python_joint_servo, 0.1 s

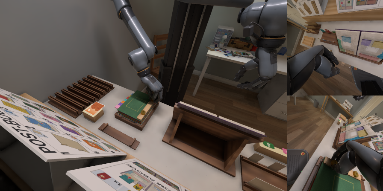R joints -48 43 -30 120 34 -22 -36, 175 -203 78, 0 1 -100, 66 75 1, 12, tips 11 32 123, 25 59 124, 6 63 125, -14 42 57. L joints -1 27 -52 134 3 -113 76, 306 86 271, -44 -8 -90, -83 -34 44, 10, tips 17 -33 124, 25 -60 124, 6 -61 125, -14 -61 121. Torso joints 931. Base. Camera 676 -337 513, -76 12 -64, 9 99 8
right.servo_j([-0.834, 0.753, -0.524, 2.088, 0.597, -0.388, -0.628])
right.gripper.move(0.012)
right.move_thumb(0.011, 0.032, 0.123)
right.move_index(0.025, 0.059, 0.124)
right.move_middle(0.006, 0.063, 0.125)
right.move_ring(-0.014, 0.042, 0.057)
left.servo_j([-0.024, 0.463, -0.911, 2.339, 0.056, -1.976, 1.324])
left.gripper.move(0.010)
left.move_thumb(0.017, -0.033, 0.124)
left.move_index(0.025, -0.060, 0.124)
left.move_middle(0.006, -0.061, 0.125)
left.move_ring(-0.014, -0.061, 0.121)
torso.move(0.931)
base.move(0.000, 0.000, 0.000)

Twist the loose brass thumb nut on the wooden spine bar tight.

right.servo_j([-0.836, 0.737, -0.514, 2.087, 0.581, -0.400, -0.619])
right.gripper.move(0.000)
right.move_thumb(0.019, 0.052, 0.117)
right.move_index(0.024, 0.052, 0.122)
right.move_middle(0.006, 0.051, 0.120)
right.move_ring(-0.013, 0.043, 0.057)
left.servo_j([-0.022, 0.460, -0.912, 2.336, 0.057, -1.977, 1.325])
left.gripper.move(0.011)
left.move_thumb(0.016, -0.033, 0.124)
left.move_index(0.024, -0.060, 0.124)
left.move_middle(0.006, -0.060, 0.124)
left.move_ring(-0.013, -0.061, 0.121)
